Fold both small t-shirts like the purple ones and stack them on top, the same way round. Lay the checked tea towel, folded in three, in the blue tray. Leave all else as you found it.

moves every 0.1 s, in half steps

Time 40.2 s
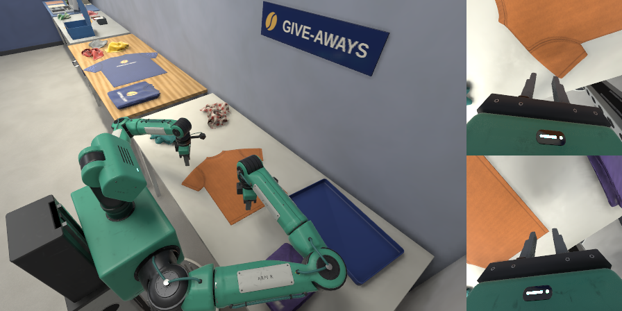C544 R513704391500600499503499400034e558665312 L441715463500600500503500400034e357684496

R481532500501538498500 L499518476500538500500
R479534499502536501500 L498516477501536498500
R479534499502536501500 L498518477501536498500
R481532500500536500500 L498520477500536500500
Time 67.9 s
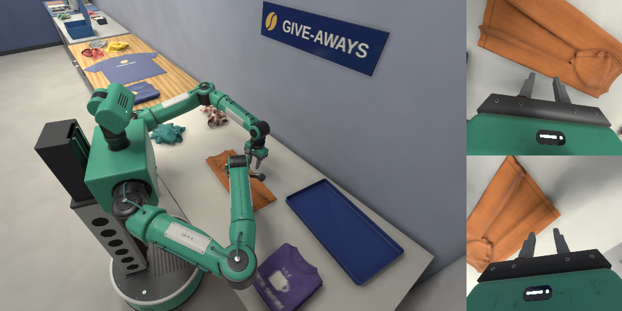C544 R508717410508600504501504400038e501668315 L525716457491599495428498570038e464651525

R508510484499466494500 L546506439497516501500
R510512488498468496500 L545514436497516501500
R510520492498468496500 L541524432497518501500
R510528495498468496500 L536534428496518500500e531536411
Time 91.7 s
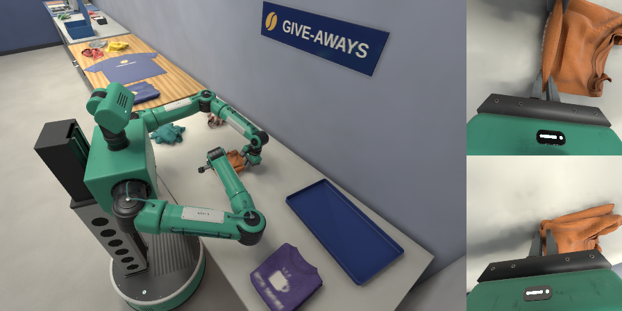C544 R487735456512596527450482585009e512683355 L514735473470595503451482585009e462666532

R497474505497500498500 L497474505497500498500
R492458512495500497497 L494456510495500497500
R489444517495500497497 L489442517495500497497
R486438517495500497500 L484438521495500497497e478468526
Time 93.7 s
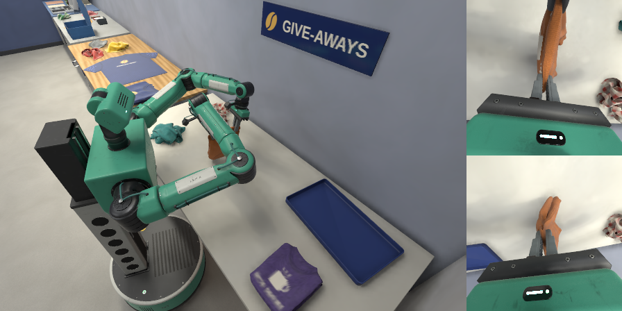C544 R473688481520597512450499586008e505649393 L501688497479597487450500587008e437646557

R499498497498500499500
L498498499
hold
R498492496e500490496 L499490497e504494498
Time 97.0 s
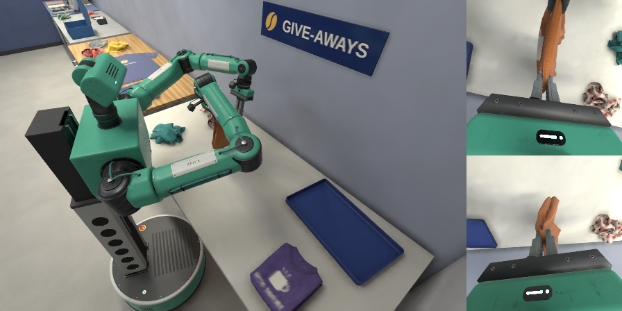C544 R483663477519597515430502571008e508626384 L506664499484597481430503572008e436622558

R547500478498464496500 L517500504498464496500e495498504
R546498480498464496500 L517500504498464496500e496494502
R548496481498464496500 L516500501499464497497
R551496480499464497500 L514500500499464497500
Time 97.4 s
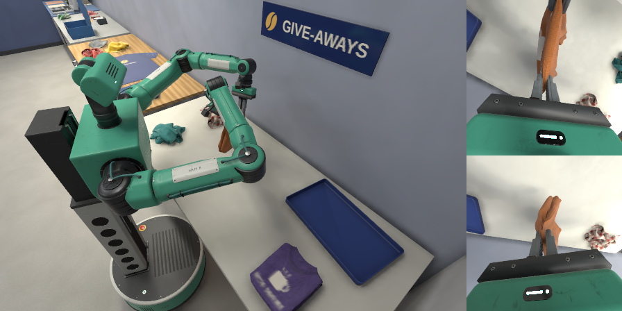C544 R494663473517597518414505550008e510629376 L510664500492597476414505551008e434622559

R551498483499464497500 L513498499498464496500
R552500486499464497500 L513498499498464496500
R551500487498464496500 L512500500500464496500
R551502487499464494500 L514502500500464496500e498492499
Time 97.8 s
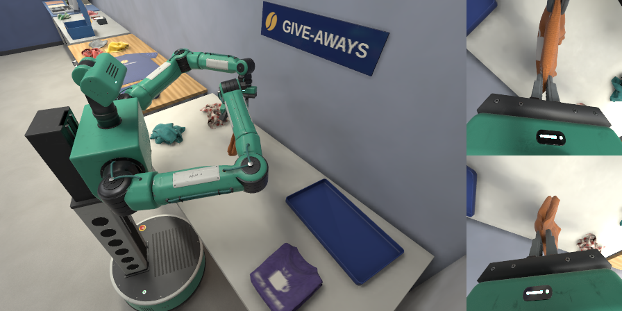C544 R505664470513597521404507526008e511632369 L513665500501597475404508526008e432622560

R551502487500464496500 L514500497499464497500
R548502488500464496500 L513498494499464497500
R547502490500464496500 L513500491500464496497
R549502493499462497500 L513500491500464496500
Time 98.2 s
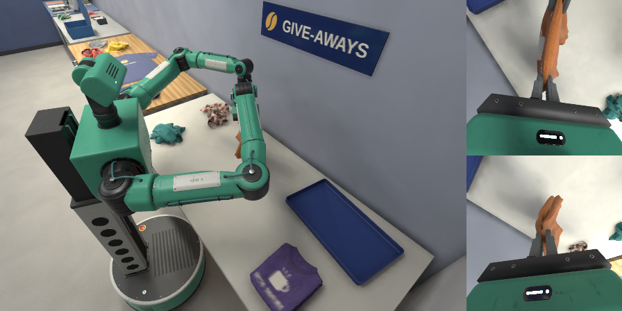C544 R516665468510597524401510499008e512635365 L516665500510596476401510499007e431620561

R550500496499464497500 L511498490500464496500
R553500498500464496500 L512498489500464496500e505486492
R553500498502464497500 L513500487500464496500e510484488
R552500500502464497500 L514500485501464498500e510486488
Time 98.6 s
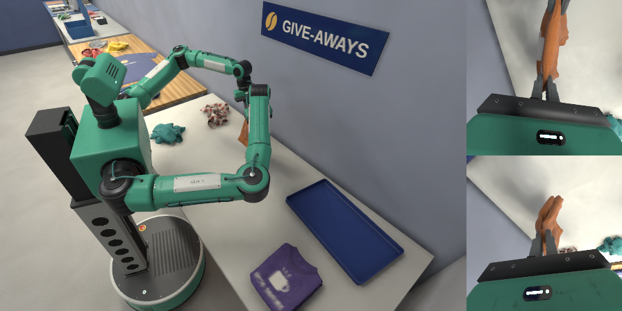C544 R528665468505596526405512472008e512638364 L519666498519596480405513473007e431618560

R550500499503464495500 L514500485502464497500
R548500500503464495500 L513500487502464497500
R546500503502464497500 L514500485502464497500
R546500506500462496500 L515496484502464497500
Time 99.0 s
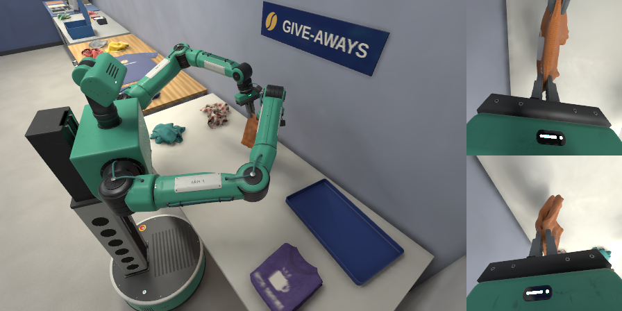C544 R539666468500596528416515448008e512639367 L523666495525596487416516449007e433615557

R546498506500464496500 L516496482502464497500
R542498505502464497500 L517498480502464497500e523480472
R542500505504464498500 L520500480502462497500e526478467
R543502506502464497500 L520498480502462497500e530482464
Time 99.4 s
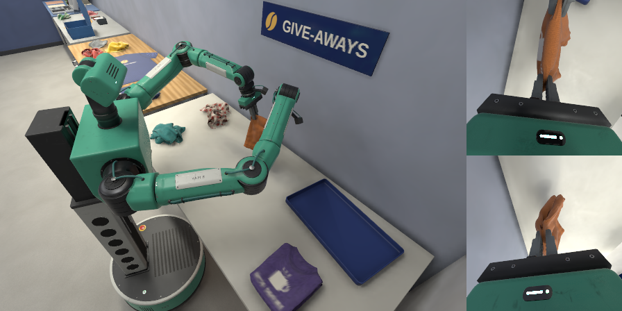C544 R549666470493596529433517428008e512639374 L527666491530595496433518428007e438610551

R544500509502464497500 L520500477502464497500e533486464
R540498509502464497500 L518502479504466498500e532486461
R532498506502470497500 L515500484503472499500
R523498505502480497497 L511498486501480498500
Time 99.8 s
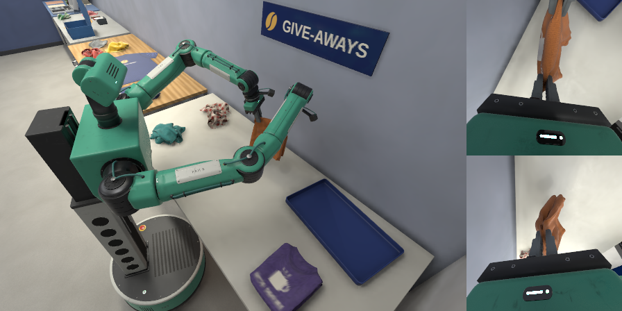C544 R559667472488595528453519414008e510637385 L532667487531595506453521414007e443607544

R511496502502490497500 L505498492501488498500
R501496498501496498500
hold
L497498498
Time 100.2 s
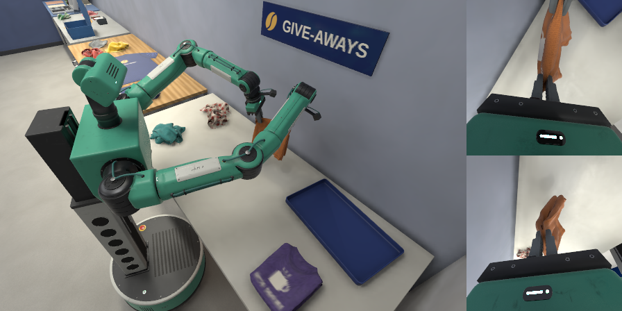C544 R560666472487595528457520412007e509636387 L533667486531595508457521412007e444606542

hold
hold
R497498498
hold
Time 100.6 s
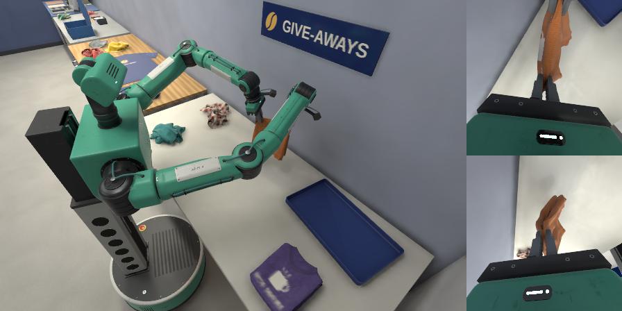C544 R560666472487595528457520412007e509636387 L532667486531595508457521412007e444606542

hold
R495498497
hold
hold
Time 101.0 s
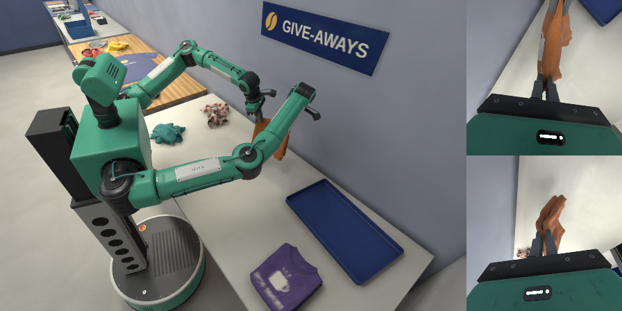C544 R560666472487595528457520412007e509636386 L532667486531595508457521412007e444606542

hold
hold
B501495494
B503484481
B504471466
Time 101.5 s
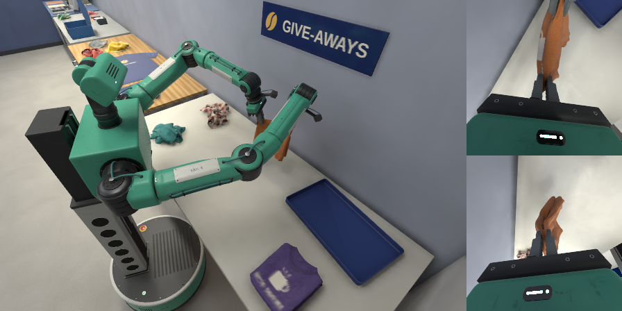C544 R562666467488595528455520413007e510636381 L535667481531595506455521413007e449606538

B506460453
B507450442
B507443434
B507440429
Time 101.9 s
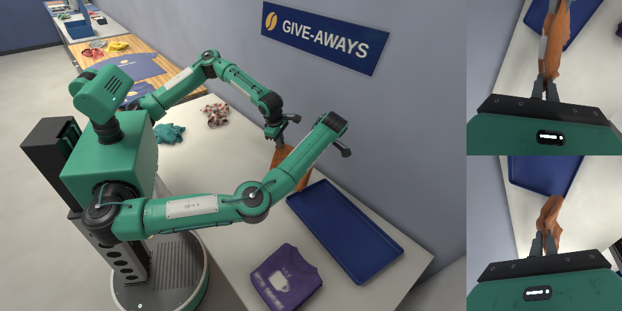C544 R577667414493595530441520422007e510637339 L552667433532595502441521422007e477606504

B507441430
B507444433
B506450440
B505458450
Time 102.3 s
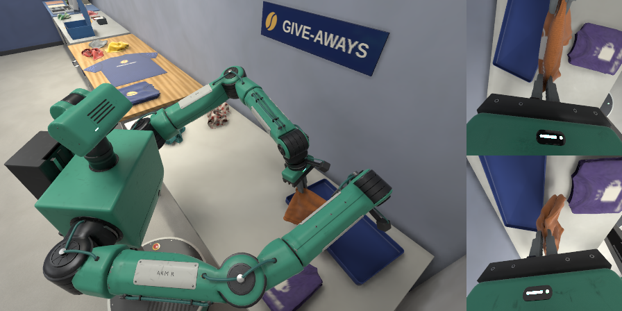C544 R581666351499595531427521435007e501636292 L561667375532595496427521435007e501606461

B504471465
B503483479
hold
hold
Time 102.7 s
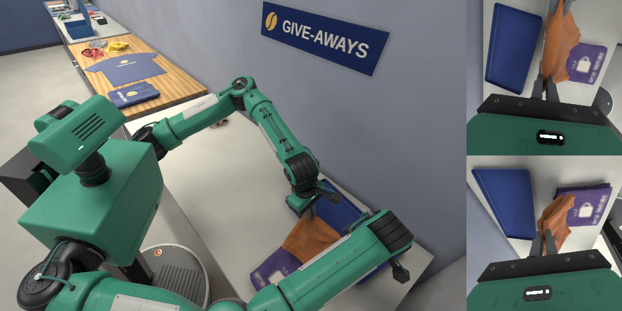C544 R580666330501595531423521440007e496636277 L561667354531595494423522440007e507606445

hold
R497498493
hold
hold
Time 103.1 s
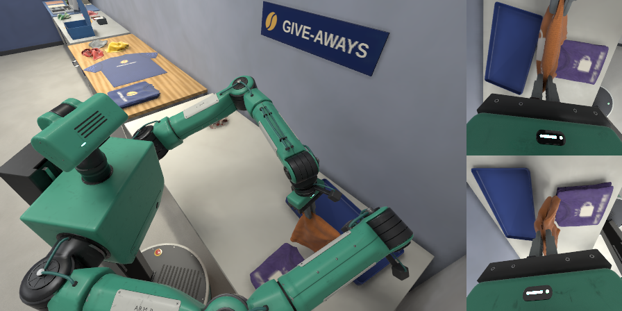C544 R580666330501595531423520440007e496636277 L561667355531595493423521440007e507606444

hold
hold
hold
hold
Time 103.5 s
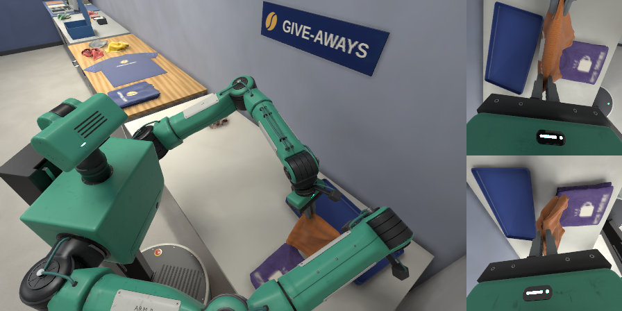C544 R580666331501595531423520440007e496636277 L561667355531595493423521440007e507606445

R497498498
hold
hold
hold
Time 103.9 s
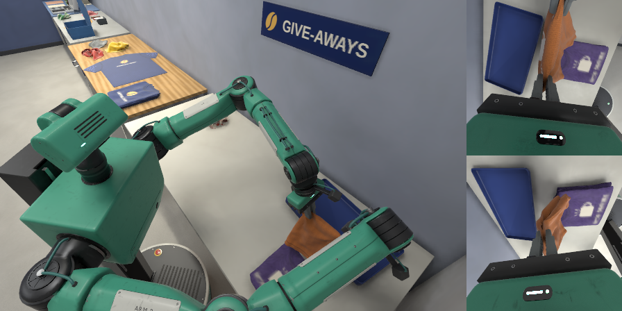C544 R580666330501595531423520440007e496636277 L561667355531595493423521440007e507606445

hold
hold
hold
hold
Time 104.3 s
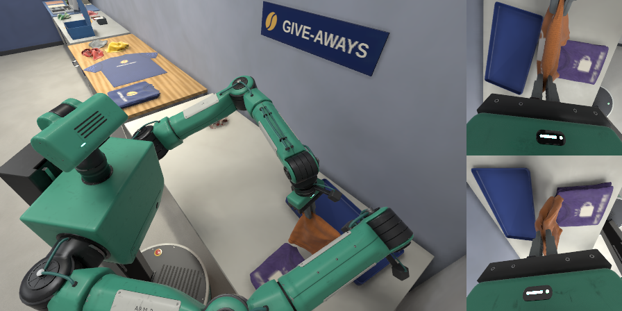C544 R580666330501595531423520440007e496636277 L561667355531595493423521440007e507606445

hold
hold
hold
hold
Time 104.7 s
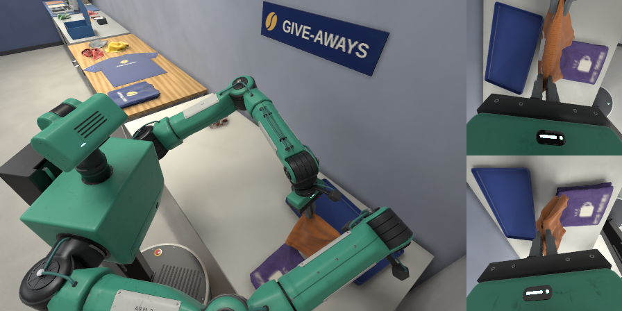C544 R580666330501595531423520440007e496636277 L561667355531595493423521440007e507606445

hold
hold
hold
hold
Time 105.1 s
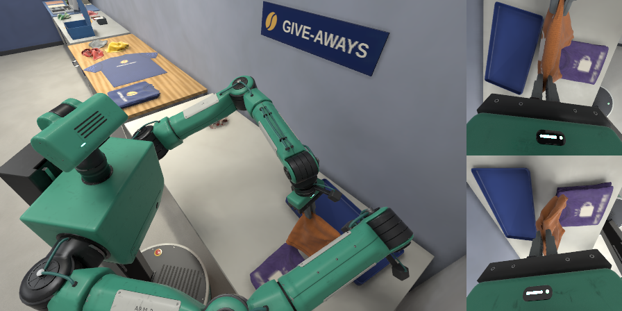C544 R580666330501595531423520440007e496636277 L561667355531595493423521440007e507606445

hold
hold
hold
hold
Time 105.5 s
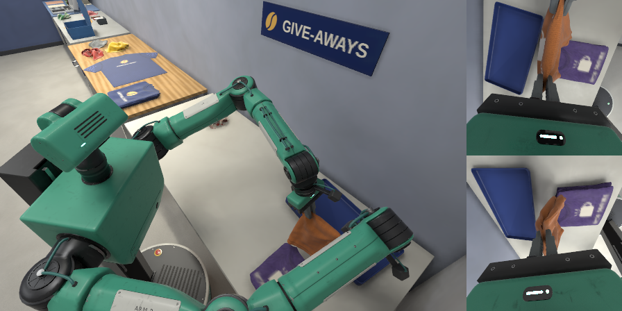C544 R580666330501595531423520440007e496636277 L561667355531595493423521440007e507606445

hold
hold
hold
hold
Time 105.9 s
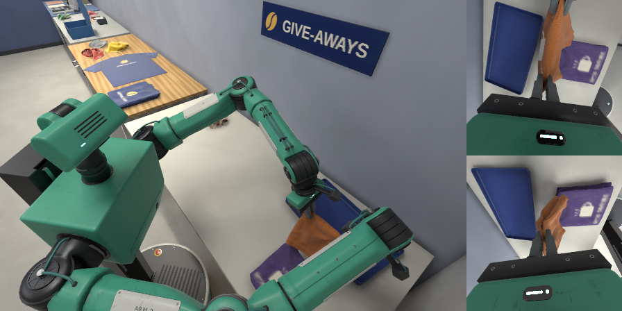C544 R580666330501595531423520440007e496636277 L561667355531595493423521440007e507606445

R502502511502500497500 L502500511502500497500
R510506525506500494500 L508502524504500493500
R516512534509502489500 L512508534508500491500
R517516537511502486500 L513516539510502488500
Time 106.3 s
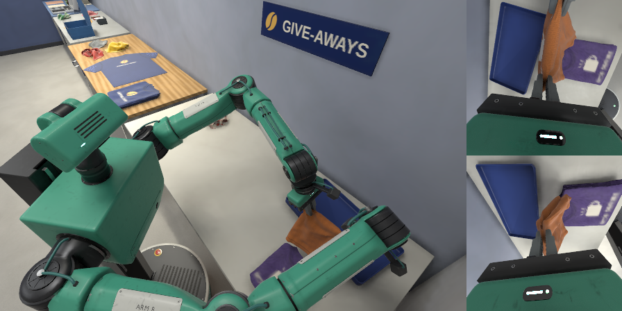C544 R582668335505594534424526441007e496638278 L563668360535594496424526441007e507606447

R511520528511500486500 L509520530511502486500
R507522519511500486500 L504522517511500486500
R500528504510502488500 L496526500510500488500e505498482
R492534497509502489500 L489532491509500489500e508500477
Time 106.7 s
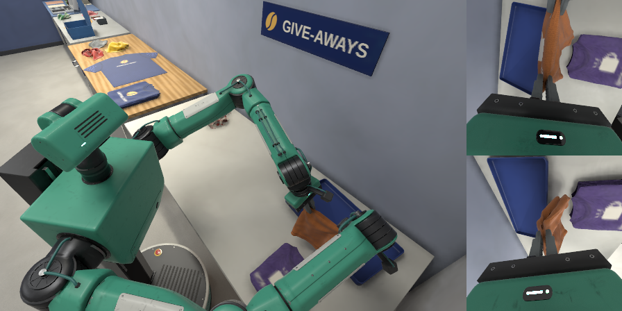C544 R585674340514590541427538443007e496644274 L565674364544590503427538444007e507606447

R483528489507500493500 L484528488507500493500e508502477
R476518485506500494500 L479520484504500493500
R471512479504500493500 L472510480504500493500
R467506474504500493500 L469506478503500495500
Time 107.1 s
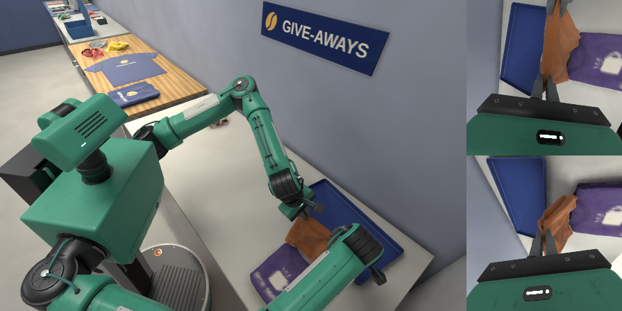C544 R581679337519587545429544445007e493651263 L561679361549587507429544445007e508605443

R465506473505500496500 L466506476503500495500
R465506473504500498500 L464508475505500496500
R466506476502500497500 L467510477
R467508477502500497500 L469510478502500497500
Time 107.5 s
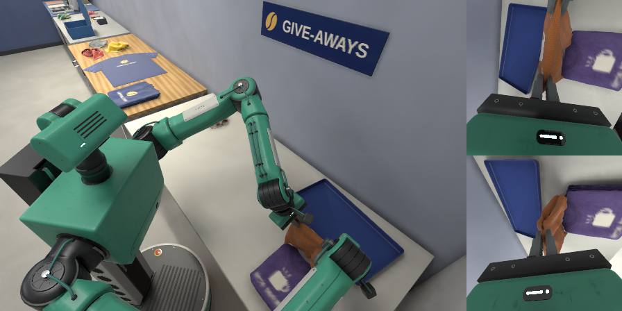C544 R573681331522586546430547446007e488654252 L554681355551585509430547446007e508605438

R468510475504500498500 L466512478502500497500
R470512473505500496500 L466512478502500497500
R468516475 L469512478502500497500
R471516479502500497500 L472512480505500496500e503496466
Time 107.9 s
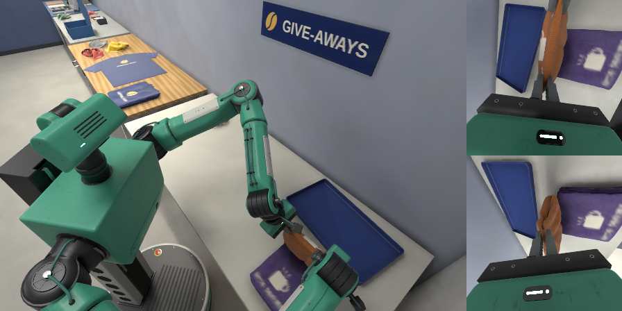C544 R567684325524584548431550447007e482658243 L547684350553584510431550447007e509605432

R476512485502500497500 L476510485
R481508488 L481508488
L489504495
R496498502
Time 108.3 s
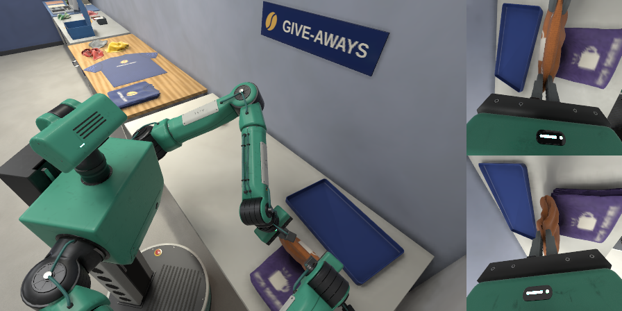C544 R563686323525584549432551448007e479660239 L544686348554583512432551448007e509604427

hold
hold
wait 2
R498498499501500498500 L499498502501500498500
R500498500
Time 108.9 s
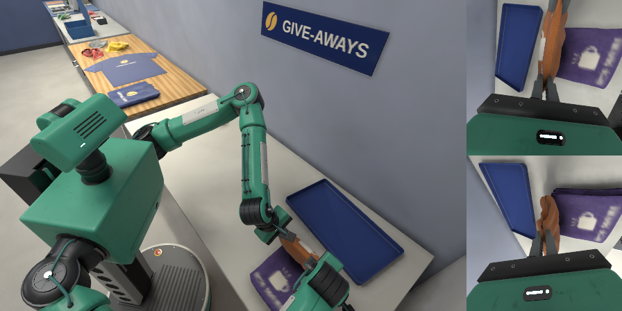C544 R563686323525583549432551448007e478660239 L544686348554583512432552448007e509604427

L497498501
hold
hold
R490502496501500498500 L489504498
R482506491 L483510494501500498500
